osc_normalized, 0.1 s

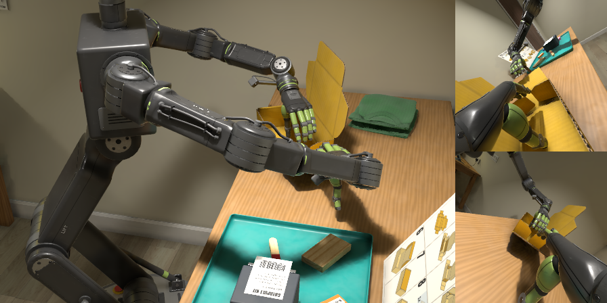R 518 -228 903, -3 42 -91, -4 91 42, 96, tips 15 -36 107, 21 130 107, 4 130 108, -13 131 104, -31 125 83. L 504 25 903, 3 -37 -93, -5 93 -37, 96, tips 15 10 123, 21 -105 125, 4 -106 125, -12 -105 122, -28 -103 103. Base. Camera 67 -1422 1732, 14 85 -50, 98 -17 -2

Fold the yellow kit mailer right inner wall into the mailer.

[0.000, 0.000, 0.000, 0.000, 0.000, 0.000, -1.00, 0.000, 0.000, 0.000, 0.000, 0.000, 0.000, 0.000, 0.000, 0.000, 0.000, 0.000, 0.000, 0.000, 0.000, 0.000, -0.004, 0.068, -0.040, 0.095, 0.007, 0.001, -0.60, 0.000, 0.026, -0.002, 0.000, -0.011, -0.004, 0.000, 0.000, 0.000, 0.000, 0.000, 0.000, 0.000, 0.000, 0.000, 0.000, 0.000, 0.000]
